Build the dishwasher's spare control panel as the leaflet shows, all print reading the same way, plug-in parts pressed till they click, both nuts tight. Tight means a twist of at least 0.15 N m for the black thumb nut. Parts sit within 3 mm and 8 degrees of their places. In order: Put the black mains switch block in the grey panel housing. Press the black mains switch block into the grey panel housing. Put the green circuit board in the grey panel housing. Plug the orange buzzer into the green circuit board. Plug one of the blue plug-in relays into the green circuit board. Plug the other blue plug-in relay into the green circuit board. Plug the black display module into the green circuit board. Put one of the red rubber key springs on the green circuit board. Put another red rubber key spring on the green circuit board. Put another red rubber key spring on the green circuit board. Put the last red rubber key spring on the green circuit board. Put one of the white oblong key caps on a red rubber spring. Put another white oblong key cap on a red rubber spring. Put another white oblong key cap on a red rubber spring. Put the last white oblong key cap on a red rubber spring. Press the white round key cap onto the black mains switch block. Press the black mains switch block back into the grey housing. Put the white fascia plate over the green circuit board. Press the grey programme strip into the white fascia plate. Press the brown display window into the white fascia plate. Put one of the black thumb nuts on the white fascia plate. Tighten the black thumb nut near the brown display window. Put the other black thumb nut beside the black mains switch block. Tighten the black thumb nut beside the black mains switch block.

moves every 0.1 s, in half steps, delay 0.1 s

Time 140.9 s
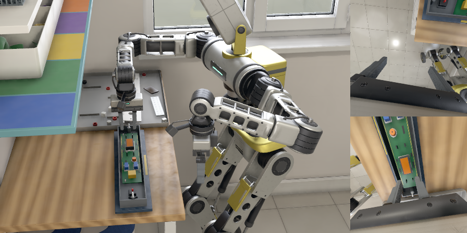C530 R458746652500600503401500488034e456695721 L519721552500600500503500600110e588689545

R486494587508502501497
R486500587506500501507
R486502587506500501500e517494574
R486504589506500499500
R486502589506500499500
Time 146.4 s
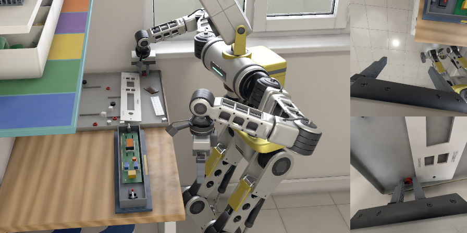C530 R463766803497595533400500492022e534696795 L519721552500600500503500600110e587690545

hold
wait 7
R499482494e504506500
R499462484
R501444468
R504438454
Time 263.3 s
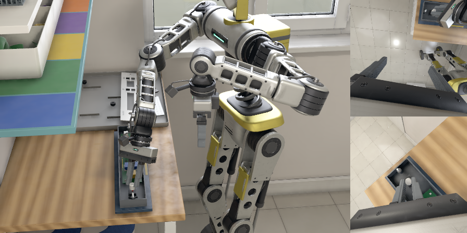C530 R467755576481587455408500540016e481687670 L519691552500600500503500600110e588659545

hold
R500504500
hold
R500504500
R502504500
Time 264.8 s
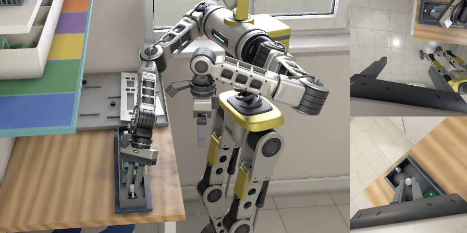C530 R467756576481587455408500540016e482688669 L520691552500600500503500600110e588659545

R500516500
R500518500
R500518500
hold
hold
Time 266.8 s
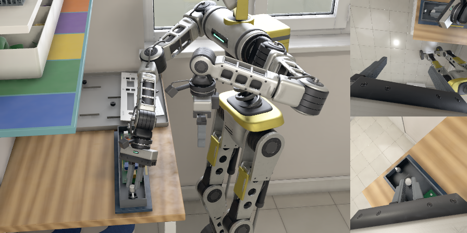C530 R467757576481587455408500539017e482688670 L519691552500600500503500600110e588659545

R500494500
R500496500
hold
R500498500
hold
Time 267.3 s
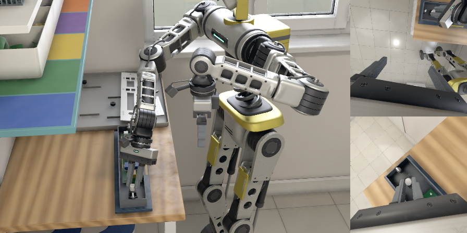C530 R467756576481587455408500539017e481688670 L519691552500600500503500600110e588659545

hold
hold
R500500500500500500490
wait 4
R500498500
hold
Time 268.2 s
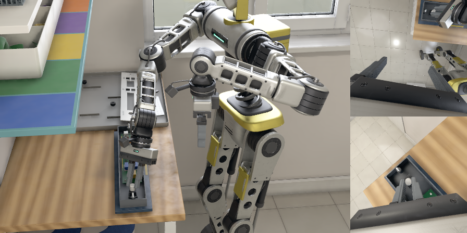C530 R467756576481587455408500539016e481688670 L519691552500600500503500600110e588659545

R500498498
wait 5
R500502500
R500504500
R500506500
R498508500
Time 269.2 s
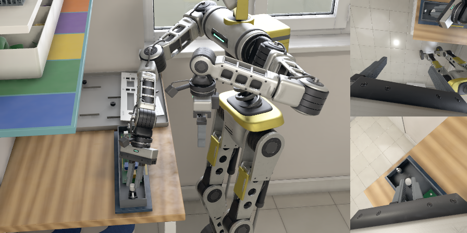C530 R467756575481587455408500539016e482688670 L519691552500600500503500600110e588659545

R498510500
R500512500
hold
hold
hold
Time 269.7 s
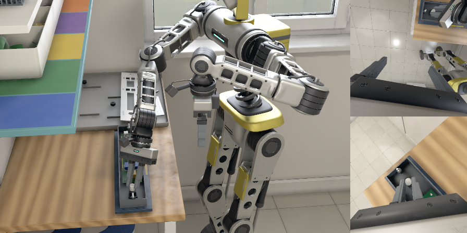C530 R467756575481587454408501539016e482688670 L520691552500600500503500600110e588659545

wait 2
R498508500
R498506500
R498504502
R500502502
R500502504
hold
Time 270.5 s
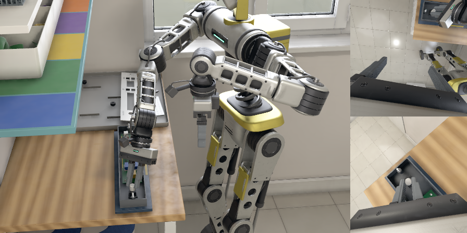C530 R467756575481587454408501539016e481688670 L519691552500600500503500600110e588659545

hold
R498504502
hold
R500502500
R500502500
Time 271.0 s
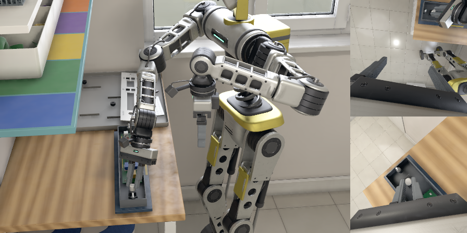C530 R467756576481587455408500539016e481688670 L519691552500600500503500600110e588659545

hold
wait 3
R500502500
hold
R502502500
hold
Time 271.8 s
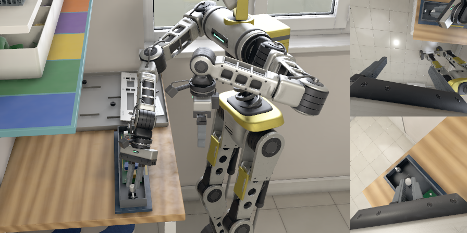C530 R467757576481587455408500539016e482688670 L519691552500600500503500600110e588659545

hold
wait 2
R500504500
R502506500
R500508500
R500512500
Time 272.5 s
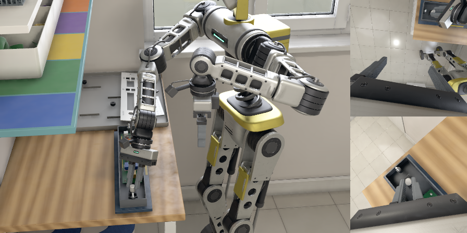C530 R467757576481587455408500540016e482689670 L519691552500600500503500600110e588659545

R502516500
R502518502
R502518502
hold
hold
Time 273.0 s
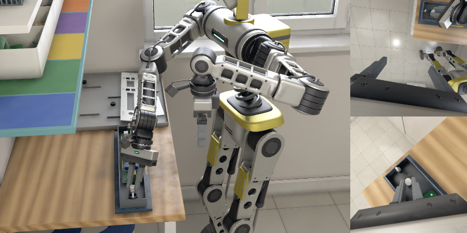C530 R467757576480586454408500539016e482689670 L520691552500600500503500600110e588659545

hold
hold
R502514502
R502510502
R500506502e498494498
R500502502e498492498
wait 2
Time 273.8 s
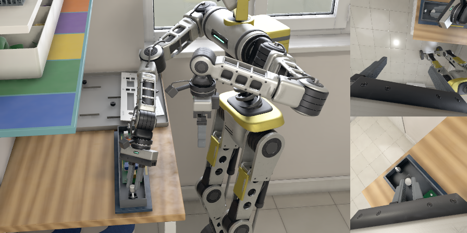C530 R467757576481587454408500539016e481688670 L519691552500600500503500600110e588659545

hold
R500502502502500500509
hold
R500502502500500500509
R500502500500500500509
R500502500502500500509
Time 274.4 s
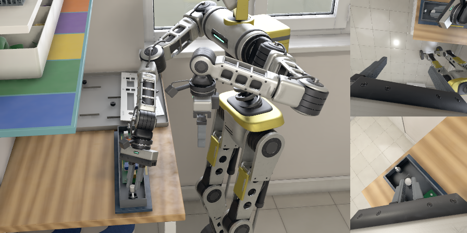C530 R467757576481587454408500539017e481688670 L519691552500600500503500600110e588659545

R500502502502500500509
hold
R500502500500500500509
hold
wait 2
R500498502
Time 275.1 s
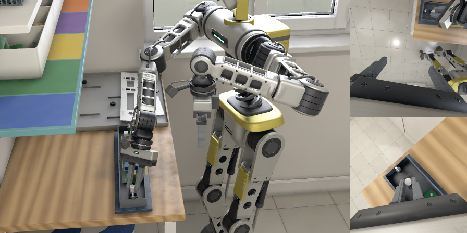C530 R467757576480587455408500539017e482688669 L519691552500600500503500600110e588659545

R500496502
R500494500
R500494500
hold
R500498500
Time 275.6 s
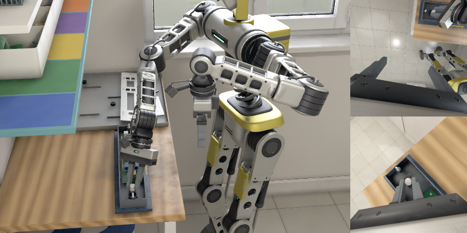C530 R467757576481587455408500539017e481688670 L519691552500600500503500600110e588659545

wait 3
R500500500500500500490
hold
hold
R500498500
R500494500
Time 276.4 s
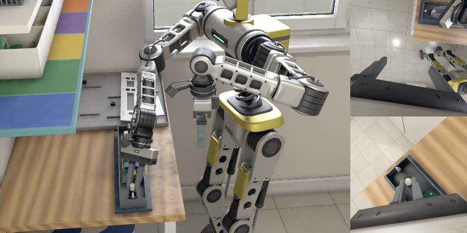C530 R467756576481587455408500539016e481687670 L519691552500600500503500600110e588659545

R500488500
R500482500
R500478500
R500480500
R500488500
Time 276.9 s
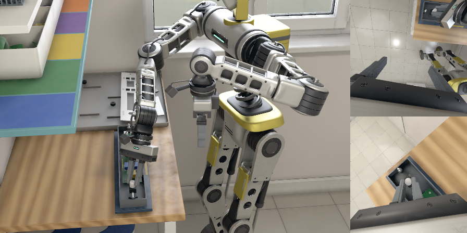C530 R467753576480587455408500539016e480686670 L519691552500600500503500600110e588659545

hold
R498500502
R498508502
R498516500
R500518498
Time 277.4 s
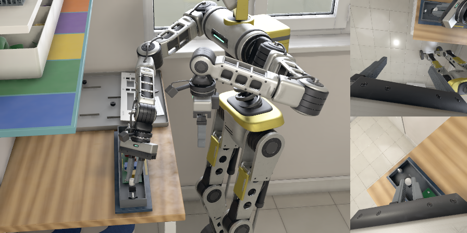C530 R467752576481587455408500539016e479685671 L519691552500600500503500600110e588659545

R502514498
R500510500
R500506500
hold
hold
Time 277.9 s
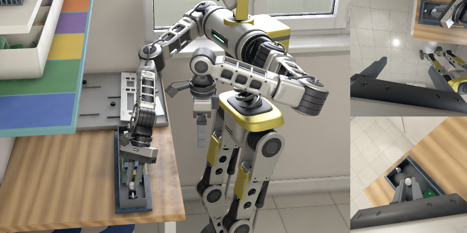C530 R467755576481587455408500539016e481687670 L519691552500600500503500600110e588659545

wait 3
R500502500
R500504500
R502506500
R500506500
R500508500
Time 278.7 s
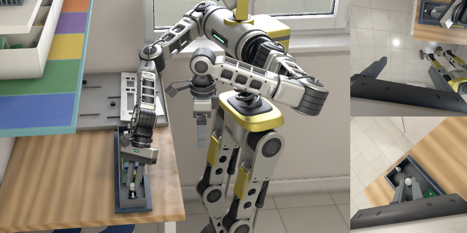C530 R467756576481587455408500539016e481688670 L519691552500600500503500600110e588659545

R500508500
hold
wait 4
R500504500
R500508500502500498500
R500510500
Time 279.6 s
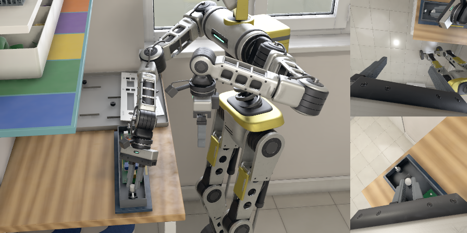C530 R467757576481587455408500539016e482688670 L519691552500600500503500600110e588659545

R502514502
R502518502
R502522504504500498500
hold
hold
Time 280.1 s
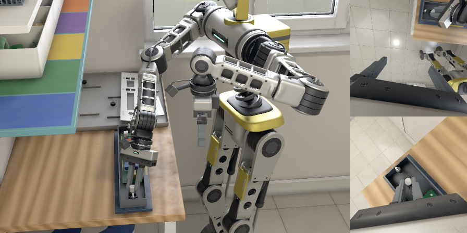C530 R467758576481587455408500539016e483689669 L520691552500600500503500600110e588659545

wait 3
R502516502
R500512502502500498500
R500508502
R500504500
hold
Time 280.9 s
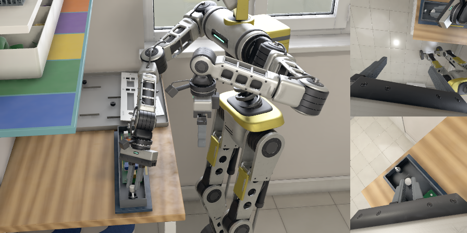C530 R467758576481587455408500539016e482689669 L520691552500600500503500600110e588659545

hold
R500504502500500500509
hold
R500504500500500500509
R500504500500502500509
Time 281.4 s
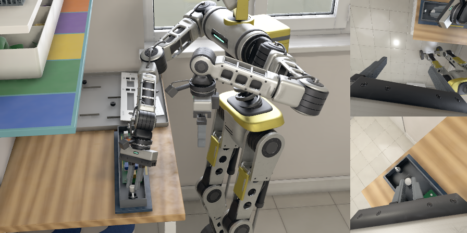C530 R467758576481587455408500539017e482689669 L519691552500600500503500600110e588659545

R500504500500500500509
hold
R500504502502500500509
hold
hold
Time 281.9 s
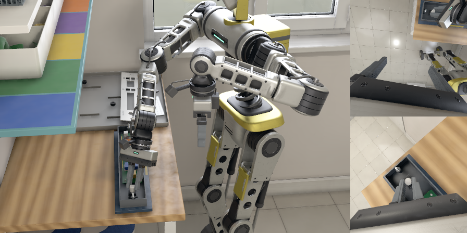C530 R467758576481587455408500539017e482689669 L519691552500600500503500600110e588659545

hold
R498500502
R498498502
R498496500
R500494500500500500509
R500496500
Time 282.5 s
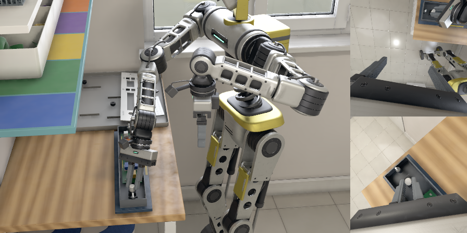C530 R467757576481588456408500539018e482688669 L519691552500600500503500600110e588659545

hold
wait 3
R500500500500500500490
hold
hold
R500498500
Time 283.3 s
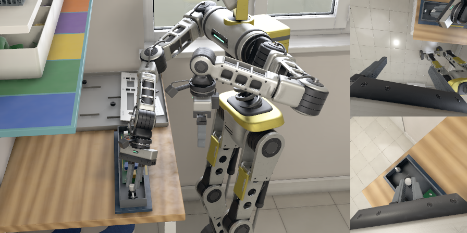C530 R467757576481588456408500539017e482688669 L519691552500600500503500600110e588659545

R500494500
R500486500
R500482500e492484501
R500480500
R500484500
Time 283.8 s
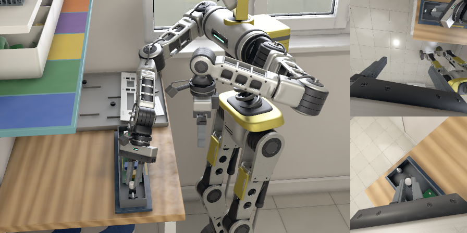C530 R467754576481588456408500539016e481687670 L519691552500600500503500600110e588659545

R500488500
hold
R502504500
R502512500
R500518500
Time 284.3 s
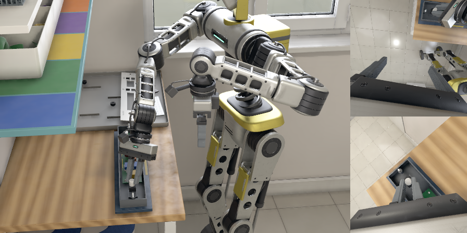C530 R467752576481588456408500539016e480685670 L519691552500600500503500600110e588659545

R500518502
R500514500
R500510500
R500510500
R502510498
